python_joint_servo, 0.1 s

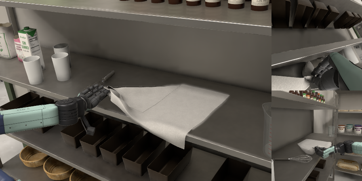R joints 35 -52 72 126 -50 -44 -38, 273 464 58, 83 53 18, -32 72 -62, 0, tips 15 38 124, 22 51 126, 3 48 125, -13 47 122, -28 49 110. Camera 245 -662 640, 12 88 -46, 98 -17 -8
arm.servo_j([0.604, -0.914, 1.257, 2.193, -0.873, -0.765, -0.655])
arm.gripper.move(0.000)
arm.move_thumb(0.015, 0.038, 0.124)
arm.move_index(0.022, 0.051, 0.126)
arm.move_middle(0.003, 0.048, 0.125)
arm.move_ring(-0.013, 0.047, 0.122)
arm.move_little(-0.028, 0.049, 0.110)

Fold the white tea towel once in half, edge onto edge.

arm.servo_j([0.594, -0.910, 1.249, 2.196, -0.892, -0.768, -0.656])
arm.move_thumb(0.017, 0.045, 0.121)
arm.move_index(0.021, 0.052, 0.124)
arm.move_middle(0.004, 0.058, 0.125)
arm.move_ring(-0.014, 0.062, 0.123)
arm.move_little(-0.029, 0.061, 0.111)
